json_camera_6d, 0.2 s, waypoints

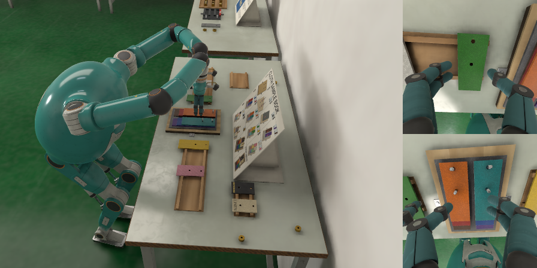R -10 -120 1527, -3 77 64, -7 64 -77, 63, tips 0 -41 145, 12 40 146, -12 39 146. L -9 -203 1685, -1 77 64, -6 63 -77, 65, tips 0 42 145, 12 -41 147, -12 -40 147. Base. Camera 1813, 1 -77 -64
{"right": {"position": [-0.010, -0.120, 1.527], "rotation": [0.997, 0.064, -0.035, -0.068, 0.639, -0.767], "gripper": 0.063, "thumb": [0.000, -0.041, 0.145], "index": [0.012, 0.040, 0.146], "middle": [-0.012, 0.039, 0.146]}, "left": {"position": [-0.009, -0.203, 1.685], "rotation": [0.998, 0.047, -0.044, -0.064, 0.635, -0.770], "gripper": 0.065, "thumb": [0.000, 0.042, 0.145], "index": [0.012, -0.041, 0.147], "middle": [-0.012, -0.040, 0.147]}, "base": [0.000, 0.000, 0.000]}

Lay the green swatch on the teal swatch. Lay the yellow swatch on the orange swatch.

{"right": {"position": [-0.015, -0.097, 1.496], "rotation": [0.997, 0.066, -0.033, -0.068, 0.639, -0.767], "gripper": 0.065, "thumb": [0.000, -0.042, 0.145], "index": [0.012, 0.040, 0.146], "middle": [-0.012, 0.041, 0.146]}, "left": {"position": [-0.009, -0.203, 1.684], "rotation": [0.998, 0.048, -0.044, -0.065, 0.636, -0.769], "gripper": 0.066, "thumb": [0.000, 0.042, 0.145], "index": [0.012, -0.041, 0.147], "middle": [-0.012, -0.040, 0.147]}, "base": [0.000, 0.000, 0.000]}
